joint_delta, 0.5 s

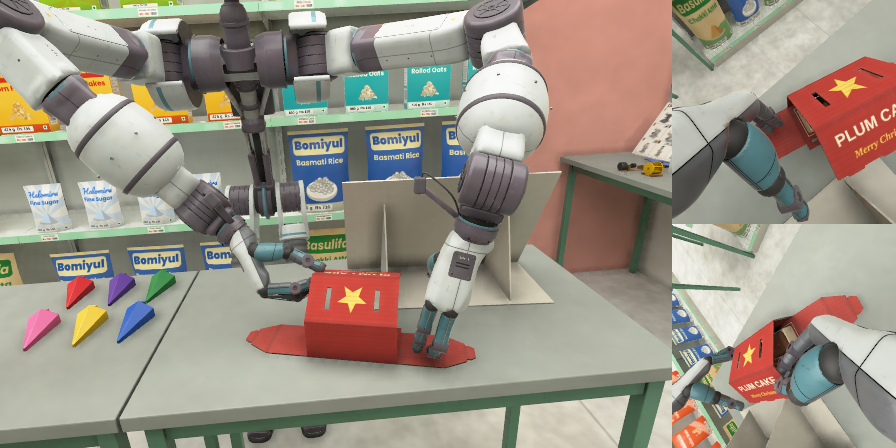R joints 122 17 -142 114 -26 -22 -91, 589 164 116, 2 99 -12, 46 -12 -88, 0, tips 23 49 152, 31 67 154, 6 66 153. L joints 117 53 -128 84 115 -54 6, 661 359 65, -61 -7 -79, -76 32 56, 119, tips 21 14 152, 30 -130 154, 6 -130 154. Torso joints 501. Base. Camera 1286 174 463, -94 4 -34, 7 100 -6

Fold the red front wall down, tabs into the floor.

R472473489515559336311501t500519493i498483493m500498499 L491492501485511489492500t500500500m499484498 B500500500
